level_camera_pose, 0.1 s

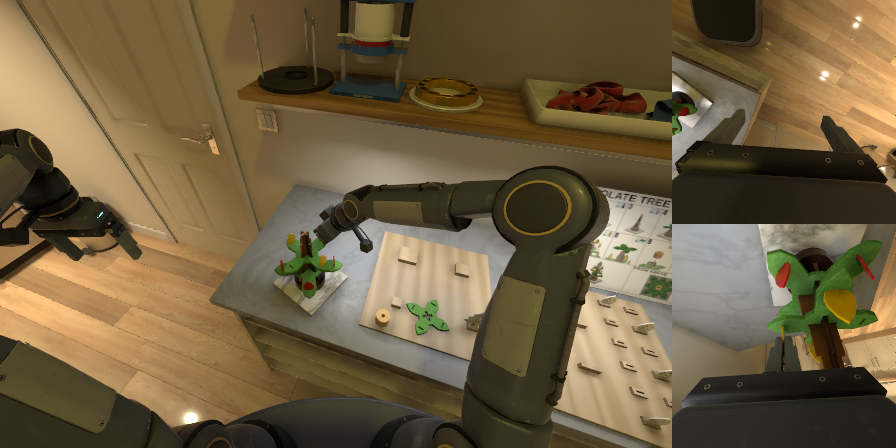R -40 545 500, -44 82 36, -63 0 -77, 2. L -473 423 334, 0 100 0, -100 0 -3, 110. Base. Camera 1586, 0 71 70, 100 0 0
R490636375456582536437500423002 L382606334500600500400500497110 B500500500

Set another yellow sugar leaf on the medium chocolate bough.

R490636375456582536437500423003
